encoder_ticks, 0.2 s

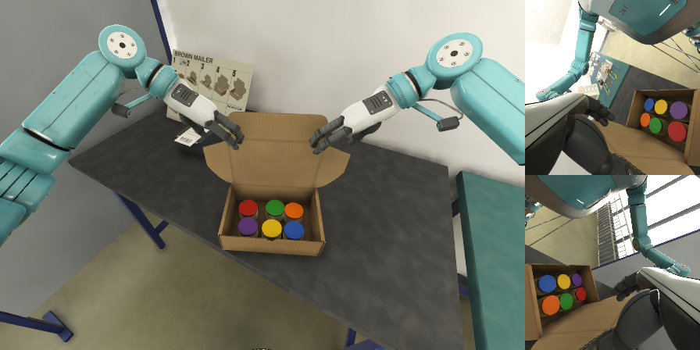R joints 81 38 -57 82 113 -81 -82, 531 -129 1083, 29 29 -91, -46 88 13, 84, tips 15 -3 124, 21 96 126, 4 96 126. L joints 75 35 -46 81 107 -87 -81, 531 133 1084, 28 -29 -92, 46 88 -13, 83, tips 15 3 124, 21 -95 125, 4 -96 125. Torso joints 318. Base. Head 4 46. Camera 144 6 1375, 69 5 -72, 7 -100 0
2967,2481,1402,2980,3337,1132,1110,84,15,-3,124,21,96,126,4,96,126,2905,2442,1524,2972,3261,1056,1129,83,15,3,124,21,-95,125,4,-96,125,318,0,0,2048,2095,2573

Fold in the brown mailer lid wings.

3005,2396,1389,2788,3360,1048,1074,83,15,-3,124,21,96,126,4,96,126,2959,2366,1504,2779,3277,984,1089,83,15,3,125,21,-96,125,4,-96,125,318,0,0,2048,2095,2572
